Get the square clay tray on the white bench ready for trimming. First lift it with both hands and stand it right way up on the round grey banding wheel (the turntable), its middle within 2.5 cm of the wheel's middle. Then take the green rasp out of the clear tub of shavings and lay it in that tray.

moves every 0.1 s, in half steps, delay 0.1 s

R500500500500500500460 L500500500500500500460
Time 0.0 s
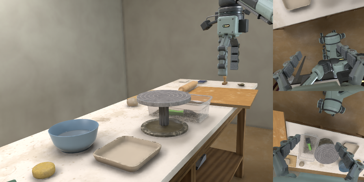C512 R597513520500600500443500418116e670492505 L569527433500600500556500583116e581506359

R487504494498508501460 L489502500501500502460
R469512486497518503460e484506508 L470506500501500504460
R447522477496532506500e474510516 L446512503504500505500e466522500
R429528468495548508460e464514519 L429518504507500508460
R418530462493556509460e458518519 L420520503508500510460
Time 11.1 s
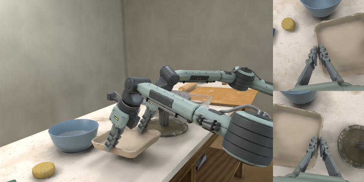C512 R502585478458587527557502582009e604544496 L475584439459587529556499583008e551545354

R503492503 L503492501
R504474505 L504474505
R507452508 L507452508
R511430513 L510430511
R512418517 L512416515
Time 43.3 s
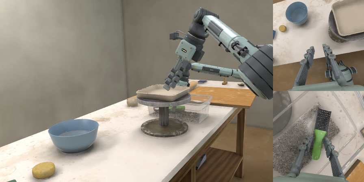C512 R546595581469594512499487599040e646555556 L529539463459587528556500583032e563517367

hold
hold
R502500499500500500483
hold
hold
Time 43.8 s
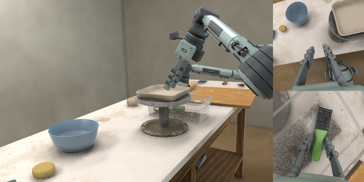C512 R546597581469594512499487599040e647556557 L529539463459587528556500583032e563517367

hold
hold
hold
R499498498
R497482497500500500493
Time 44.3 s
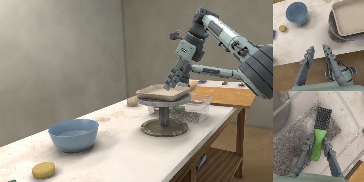C512 R546596581469594512499487599030e647556557 L529539463459587528556500583032e563517367

R497464497500500500504
R499450496
R499446496
R496454495
R497466497
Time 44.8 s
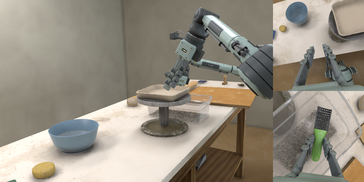C512 R546584579469594512499487599030e644551554 L529539463459587528556500583032e563517367

R497482499
R500494500
hold
hold
R501476497
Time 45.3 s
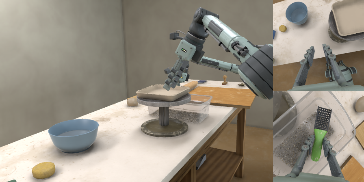C512 R545582579469594512499487599030e643550553 L529539463459587528556500583032e563517367

R504450494498498501500
R505424490496494501500
R507408489496494501500
R508398487496494501500
R507396483498494501500
